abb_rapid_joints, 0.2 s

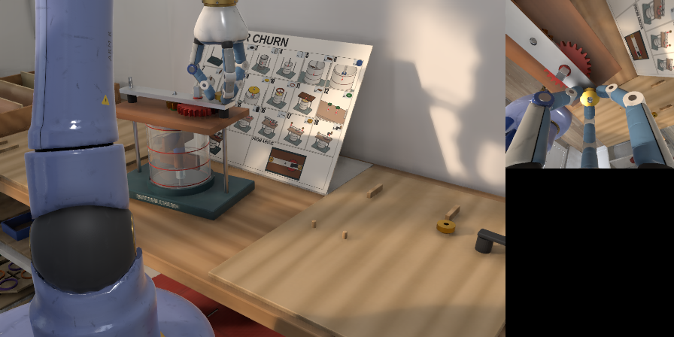R joints -52 17 -37 86 11 81 76, 469 169 213, 0 0 -100, 46 -89 0, 24, tips 0 -20 146, 17 9 146, -17 9 146. Torso joints 469. Base. Camera -228 -477 475, 71 59 -39, 64 -77 -1
MoveAbsJ [-51.6,17.1,-37.5,85.8,10.6,80.8,76.4], vmax, fine, tool0;
g_MoveTo 23.6;
Set_thumb [0.0,-19.9,146.3];
Set_index [17.5,9.2,146.2];
Set_middle [-17.3,9.5,146.1];
Set_torso [468.5];
Set_base [0.0,0.0,0.0];

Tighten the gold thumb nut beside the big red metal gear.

MoveAbsJ [-53.4,17.8,-39.9,85.6,11.5,81.0,86.0], vmax, fine, tool0;
g_MoveTo 8.7;
Set_thumb [0.0,-11.0,142.7];
Set_index [7.1,2.6,141.1];
Set_middle [-8.0,4.1,142.0];
